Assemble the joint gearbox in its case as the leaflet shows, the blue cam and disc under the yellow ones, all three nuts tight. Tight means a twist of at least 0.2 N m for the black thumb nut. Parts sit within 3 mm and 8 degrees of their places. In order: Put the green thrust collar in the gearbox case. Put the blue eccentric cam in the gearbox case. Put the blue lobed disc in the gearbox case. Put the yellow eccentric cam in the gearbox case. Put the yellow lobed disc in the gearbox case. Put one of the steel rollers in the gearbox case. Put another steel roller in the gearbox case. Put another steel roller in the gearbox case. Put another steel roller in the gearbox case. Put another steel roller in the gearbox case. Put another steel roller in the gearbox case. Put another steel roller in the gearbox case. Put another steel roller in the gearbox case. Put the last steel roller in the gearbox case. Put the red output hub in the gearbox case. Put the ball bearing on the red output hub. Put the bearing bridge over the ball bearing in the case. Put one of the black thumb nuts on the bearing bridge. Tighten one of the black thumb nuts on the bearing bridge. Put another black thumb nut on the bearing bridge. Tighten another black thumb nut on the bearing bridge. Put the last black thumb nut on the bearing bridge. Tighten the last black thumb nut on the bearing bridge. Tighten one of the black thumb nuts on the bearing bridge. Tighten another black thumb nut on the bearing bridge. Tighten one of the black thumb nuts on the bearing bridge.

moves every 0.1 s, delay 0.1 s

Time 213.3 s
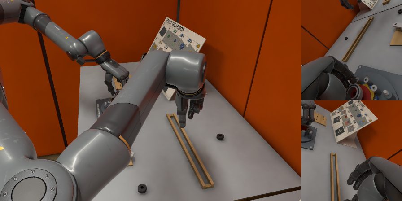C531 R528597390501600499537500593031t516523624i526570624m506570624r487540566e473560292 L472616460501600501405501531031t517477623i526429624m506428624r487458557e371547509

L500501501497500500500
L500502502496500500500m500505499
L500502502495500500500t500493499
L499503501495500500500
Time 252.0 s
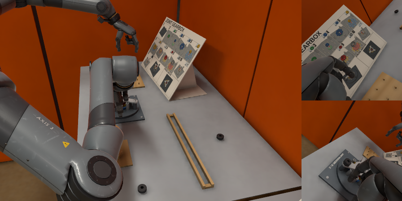C531 R476616426503600500475500597027t517516624i526575625m506544575r487540567e478581315 L476596532500600500400500505045t516496624i527412625m506456575r487459567e369532509

R520501444500508500500t501508498i499487497m500500498r500500499
R521501442499509500500t500501500i500498500m500501500r500499500
R521500442499509501500t500504500r500499500
R521500441500509501500m500500501r500500501
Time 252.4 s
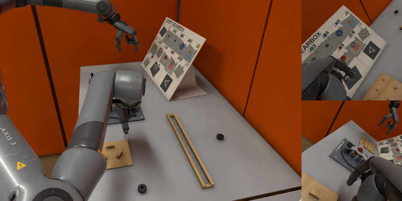C531 R485616401502600500487500599023t517519624i526571625m506544575r487540567e467570292 L476596532500600500400500505045t516496624i527412625m506456575r487459567e369532509

R521501440500509500500e467462459
R521504441499508500500e465469466
R521509442499508500500e464480474
R520516446499508500500r500500499e466491481
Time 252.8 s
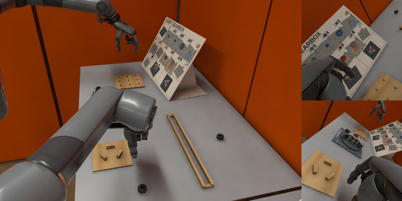C531 R494617375502600501500499600023t517520624i526573625m506544575r487540567e452556276 L476596532500600500400500505045t516496624i527412625m506456575r487459567e369532509

R517523456499507500500
R513526469499505500500
R507521482499503500500
R503513492
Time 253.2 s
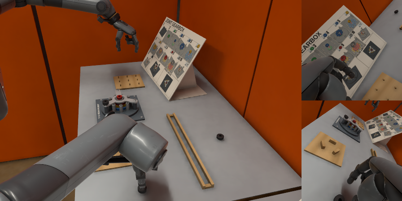C531 R500626362502600500507500600022t517520624i526573625m506544575r487540566e445557273 L476596532500600500400500505045t516496624i527412625m506456575r487459567e369532509

R500506498
hold
R500500500
hold
R500501499
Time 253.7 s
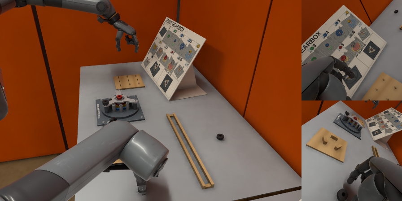C531 R500629361502600499508500600022t517520624i526573625m506544575r487540566e444558273 L476596532500600500400500505045t516496624i527412625m506456575r487459567e369532509

R499505498
R499510498500501501500
R499511499
R499510500
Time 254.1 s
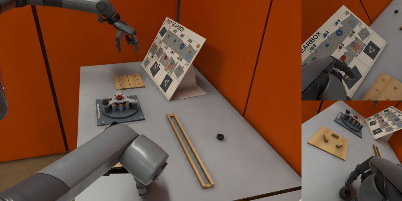C531 R499632360501600499509501600022t517520624i526573625m506544575r487540566e444559273 L476596532500600500400500505045t516496624i527412625m506456575r487459567e369532509

hold
R500501500
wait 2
Rt500504500i500495500
Rt500505500i500494500
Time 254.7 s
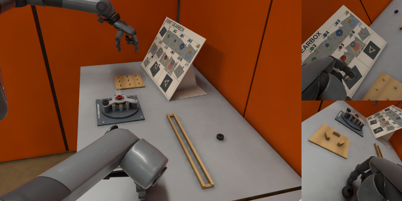C531 R499633360502600499509501600022t517520624i526573625m506544575r487540566e444560273 L476596532500600500400500505045t516496624i527412625m506456575r487459567e369532509

Rt500505500i500494500
Rt500505500i500494500
Rt500504500i500494500
Rt500504500i500494500
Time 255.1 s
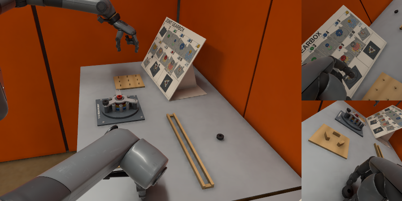C531 R499633360502600499509501600012t517526624i525565625m506544575r487540566e444560273 L476596532500600500400500505045t516496624i527412625m506456575r487459567e369532509

Rt500501499i500497499
Rt500505499i499494498m500500499r500500499
Rt501509498i499491497m500500497r500500497
Rt501511497i499490496
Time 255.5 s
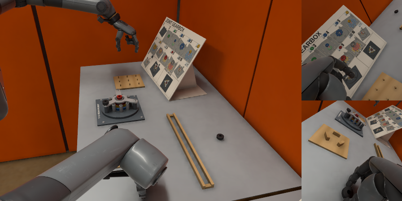C531 R499633360502600499509501600011t516526624i525563625m506544575r487540566e444560273 L476596532500600500400500505045t516496624i527412625m506456575r487459567e369532509

Ri499490497m500500497r500500497
Rt502511498i499489497m500500497r500500497
Rt503511498m500500497r500500497
Rm500500497r500500497
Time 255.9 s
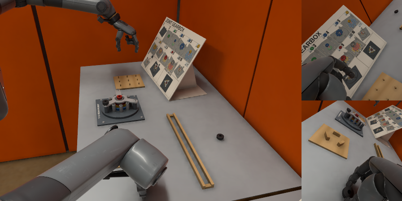C531 R499633360502600499509501600009t515528623i525562625m506544570r487540562e444560273 L476596532500600500400500505045t516496624i527412625m506456575r487459567e369532509

hold
R500499500m500500497r500501497
R500495501
R499490504i499489496m500500497
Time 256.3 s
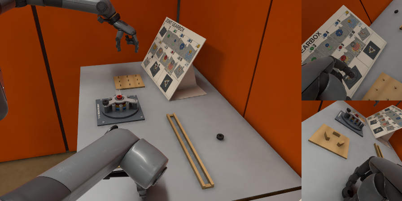C531 R500633360502600499509501600009t516528623i525562625m506544567r487541558e444559273 L476596532500600500400500505045t516496624i527412625m506456575r487459567e369532509

R498482513m500500497r500501499
R497474525
R496469540
R495468553
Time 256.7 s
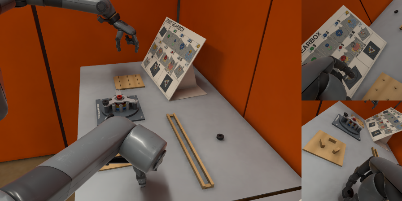C531 R499624368502600499509501600009t516527624i525562625m506544564r487542557e450558275 L476596532500600501400500505045t516496624i527412625m506456575r487459567e369532509

R494473560
R493481563501500500500
R492489564
R492495565
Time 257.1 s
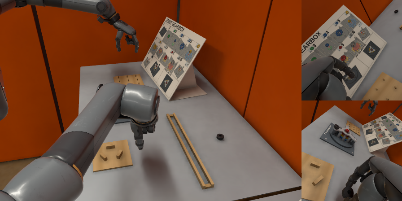C531 R496614394502600499509501600009t516527624i525562625m506544564r487542557e467566289 L476596532500600501400500505045t516496624i527412625m506456575r487459567e369532509

R492498565
R491499565
R491500565
R492501564
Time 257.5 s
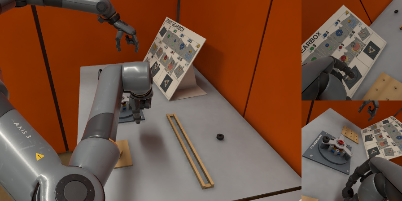C531 R492613422501600499509501600009t516527624i525562625m506544564r487542557e479579314 L476596532500600501400500505045t516496624i527412625m506456575r487459567e369532509

R493500563501499500500
R493501559
R493502549
R495504536501500499500
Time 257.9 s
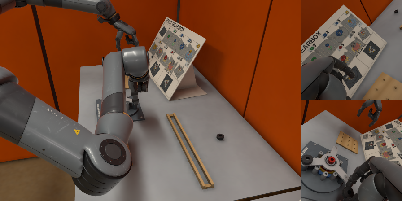C531 R490613448501600499508501600009t516527624i525562625m506544564r487542557e483582339 L476596532500600501400500505045t516496624i527412625m506456575r487459567e369532509

R497507521t504511498m500501500r500501499
R499508509
R500505502
hold
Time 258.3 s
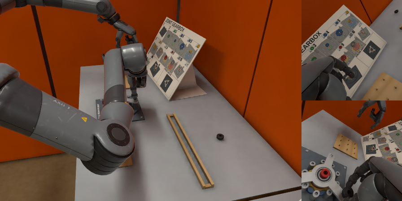C531 R489615456502600499508501600010t517527624i525562625m506545564r486543556e483583344 L476596532500600500400500505045t516496624i527412625m506456575r487459567e369532509

R499501500
hold
hold
hold
R500500501499500500500
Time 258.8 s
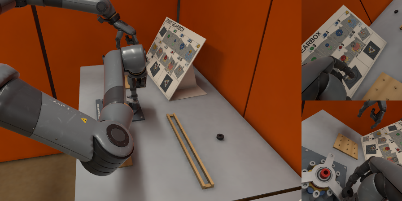C531 R489616456502600500508500600010t517527624i525562625m506545564r486543556e482583344 L476596532500600500400500505045t516496624i527412625m506456575r487459567e369532509

R500501502498500500500
R500503502498500499500
R500505501
R500505500
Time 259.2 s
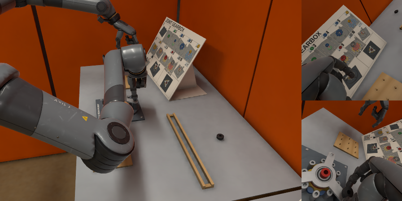C531 R489617457503600497508503600010t517527624i525562625m506545564r486543556e483583345 L476596532500600500400500505045t516496624i527412625m506456575r487459567e369532509

R500504499
hold
hold
Rt501511497i499491497
R500501498t501505499i500496499
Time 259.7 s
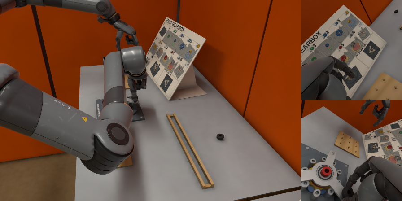C531 R489618457503600497508502600010t517527624i525562625m506545564r486543556e482583345 L476596532500600500400500505045t516496624i527412625m506456575r487459567e369532509

R501501496t500499500i500501500
R501501494
R502501493500500501500t500497500i500500499
R502501493t500496500i500499499
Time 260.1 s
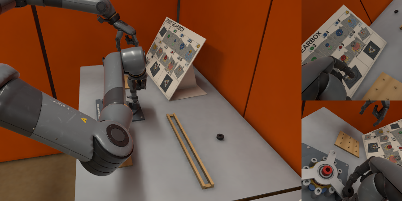C531 R489618455502600498508502600014t517526624i525568626m506545564r486543556e482583343 L476596532500600500400500505045t516496624i527412625m506456575r487459567e369532509

R502502492500500500500t500495500i500500499
R503502492t500492500i500505499m500499505r500498504
R503502492500500500500t500488500i501509499m500500506r500497506
R503502492t500485500i501514499m500500506r500498507
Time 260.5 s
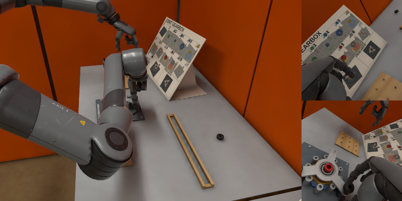C531 R489618453502600499507501600027t517518624i526578625m506544568r487541560e482584341 L476596532500600500400500505045t516496624i527412625m506456575r487459567e369532509

R503501492t500483500i502518499m500500506r500499506
R502500493t500483500i502522498m500499505r500500504
R501500495501500500500t500486499i501514499r500500503
R501500495i500504500m500500502
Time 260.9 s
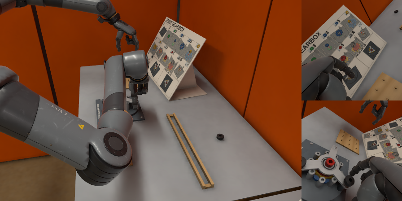C531 R490619450502600499508501600059t517497624i529602624m506544574r487540566e482584338 L476596532500600500400500505045t516496624i527412625m506456575r487459567e369532509

R502500494
R502500495t500499500i500497501
R502501495
R502501495
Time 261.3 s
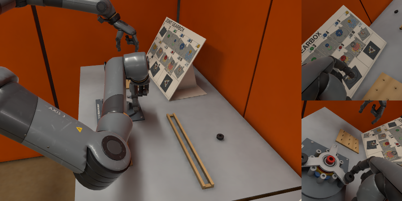C531 R491619448502600500508500600062t517494623i528600625m506544575r487540567e481584335 L476596532500600500400500505045t516496624i527412625m506456575r487459567e369532509

R502500495
R503501494i500498501
R503501494
R503501494i499495501
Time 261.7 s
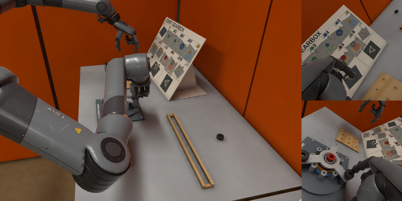C531 R492619446502600500508500600064t517494623i529604624m506544575r487540567e482583334 L476596532500600500400500505045t516496624i527412625m506456575r487459567e369532509

R503501493i499493502
R504501493i499491502
R503500493i499490503
R502500493i499489503
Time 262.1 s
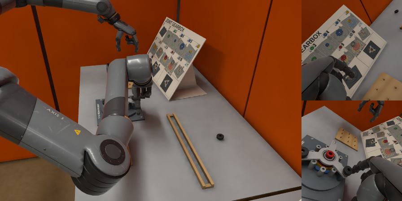C531 R494619444502600500508500600063t517494623i529602624m506544575r487540567e482583332 L476596532500600500400500505045t516496624i527412625m506456575r487459567e369532509

R499500493i499491502
R497499494
R496499495
R496500497i500503499
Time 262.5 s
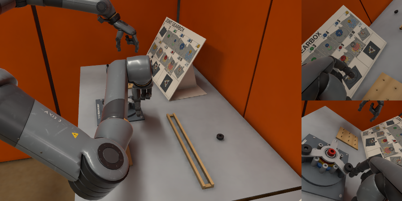C531 R493619441502600500508500600058t517494623i528592626m506544575r487540567e481583329 L476596532500600500400500505045t516496624i527412625m506456575r487459567e369532509

R496500498i500505499
R494499498i501507499
R492499498i501507499
R491499500
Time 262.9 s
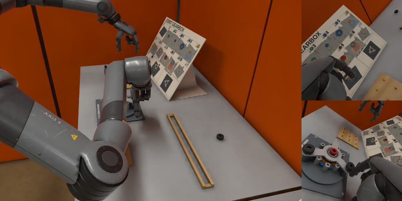C531 R492619440502600499509501600060t517494623i528595626m506544575r487540567e480583328 L477596532500600500400500505045t516496624i527412625m506456575r487459567e369532509

R490498502i501507498
R490498504i501508498 L498500501
R492499504i501509497
R493499505i501511497
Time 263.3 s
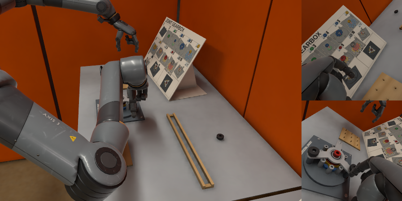C531 R489619440502600499508501600059t517494623i528593626m506544575r487540567e480584328 L476596532500600501400500505045t516496624i527412625m506456575r487459567e369532509

R493500506i501512496
R493500506i501514496 L501501501
R494500507i502516496 L501501501
R497500508i502517496
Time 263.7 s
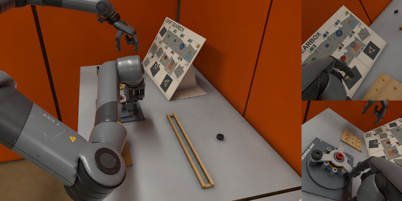C531 R486619441502600499507501600059t517494623i528595625m506544575r487540567e480585329 L476596532500600501400500505045t516496624i527412625m506456575r487459567e369532509

R500500508i502516496
R503499508
R505500506
R505501504i500500501 L501500499
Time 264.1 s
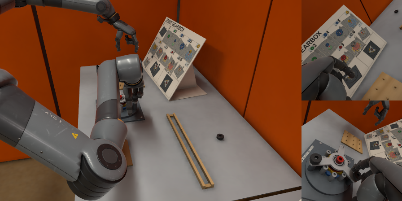C531 R486619444502600499507501600067t517494623i530610621m506544575r487540567e480585332 L476596532500600500400500505045t516496624i527412625m506456575r487459567e369532509

R504500503i499492503
R505500502i499489503
R506501501i499488503
R508501500500501500500i499489503
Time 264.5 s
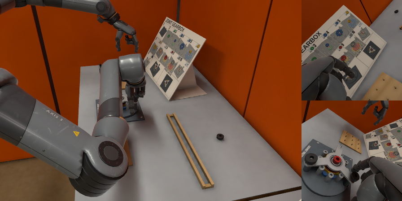C531 R488619445502600500507500600065t517494623i529606623m506544575r487540567e481584333 L476596532500600500400500505045t516496624i527412625m506456575r487459567e369532509

R509501498i499489503
R510501497i499488503
R509501496i499486503
R508501495i498485504
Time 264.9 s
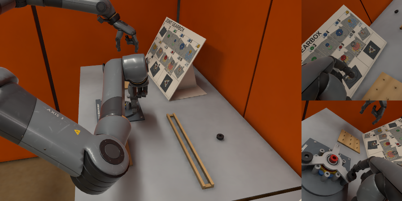C531 R491619446502600500507500600064t517494623i529605623m506544575r487540567e481584333 L476596532500600500400500505045t516496624i527412625m506456575r487459567e369532509

R507501494i498484504
R506501493i498483504
R503501493 L499499499
R501501493i499486502
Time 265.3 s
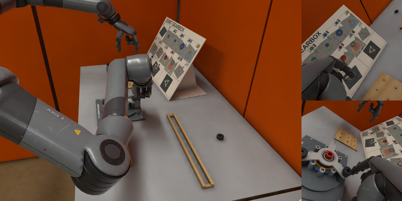C531 R494619445502600500509500600061t517494623i528598626m506544575r487540567e481583332 L477596532500600500400500505045t516496624i527412625m506456575r487459567e369532509

R500500494
R499499495i500502500
R498499496500499500500i501510498 L499500501
R498499495i501511498
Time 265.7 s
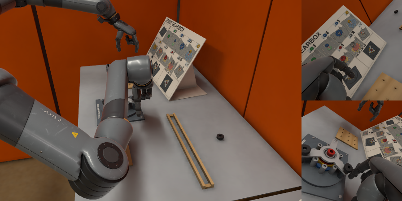C531 R493619442502600500508500600058t517494623i528591627m506544575r487540567e481583330 L476596532500600500400500505045t516496624i527412625m506456575r487459567e369532509

R497499496
R494499497i501506499
R493499498i500505499
R491499499i500505499 L499499500
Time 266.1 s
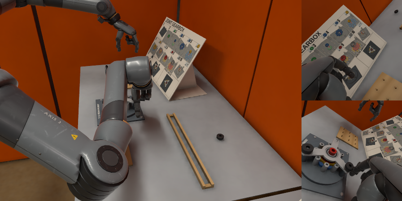C531 R493619440502600499509500600060t517494623i528596626m506544575r487540567e481583328 L476596532500600500400500505045t516496624i527412625m506456575r487459567e369532509

R490499501
R489499502i501507498
R490499503
R491499504i501510497
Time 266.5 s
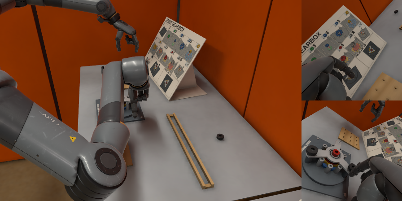C531 R490619440502600499509500600059t517494623i528594626m506544575r487540567e480584328 L476596532500600501400500505045t516496624i527412625m506456575r487459567e369532509

R492500504i501511497 L500501500
R493500505i501513497
R493500506i501515497
R494500507i502516496
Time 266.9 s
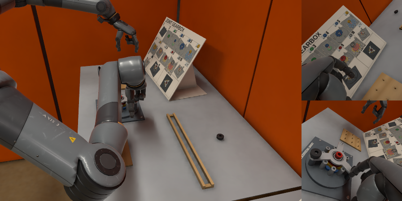C531 R487619440502600499508500600059t517494623i528593626m506544575r487540567e480584328 L476596532500600501400500505045t516496624i527412625m506456575r487459567e369532509

R496500508i502517495 L500501502
R500500509i502515495 L501501502
R502500508i501512496
R504500506i501507498
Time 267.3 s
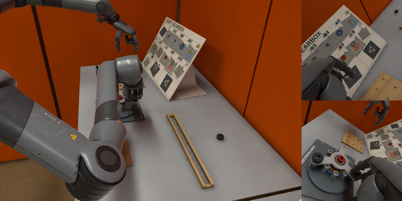C531 R486619443502600499507500600066t517494623i529608622m506544575r487540567e480585331 L476596532500600500400500505045t516496624i527412625m506456575r487459567e369532509

R505500504500501500500i500501500 L501499499
R504500503i499491503
R505500502i499488503
R506501501i499488503
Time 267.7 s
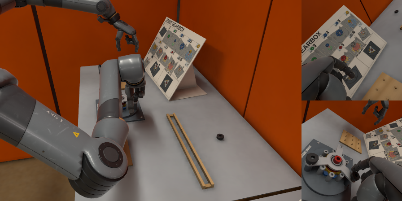C531 R487619445502600500507500600065t517494623i529607623m506544575r487540567e480585332 L476596532500600500400500505045t516496624i527412625m506456575r487459567e369532509

R508501500i499488503
R509501499i499488503 L501500499
R509501497i499487503
R509501496i499486503
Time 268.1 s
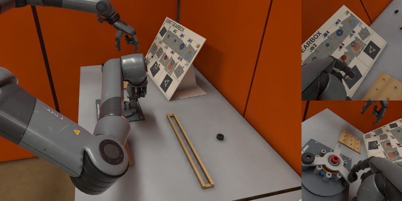C531 R489619446502600500507500600064t517494623i529605623m506544575r487540567e481584333 L476596533500600500400500505045t516496624i527412625m506456575r487459567e369532509

R509501495i498485504
R508501494i498484504
R506500493i498483504
R504501492i498483503
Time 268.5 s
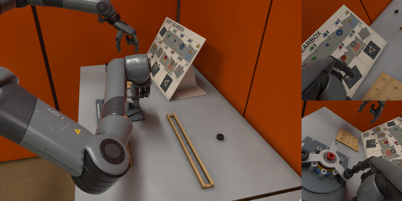C531 R493619445502600500508500600062t517494623i529601625m506544575r487540567e481583333 L477596532500600500400500505045t516496624i527412625m506456575r487459567e369532509

R501501493 L498499499
R500500494 L498499500
Ri500498500
Ri501508499 L499500501
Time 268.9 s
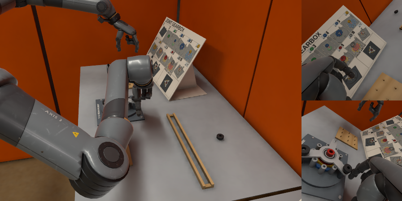C531 R494619443502600500508500600055t517494623i527587627m506544575r487540567e481583331 L476596532500600501400500505045t516496624i527412625m506456575r487459567e369532509

Ri501511498
Ri501510498
Ri501507499
R498499498i501506499
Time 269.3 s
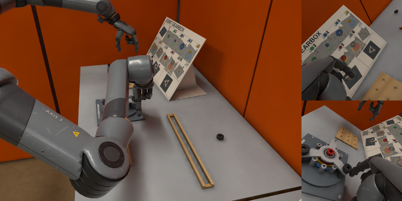C531 R494619443502600499508501600060t517494623i528595626m506544575r487540567e481583331 L476596532500600500400500505045t516496624i527412625m506456575r487459567e369532509

R497499497i501506499 L500500500
R497499496 L501500499
R495499496
R493499497
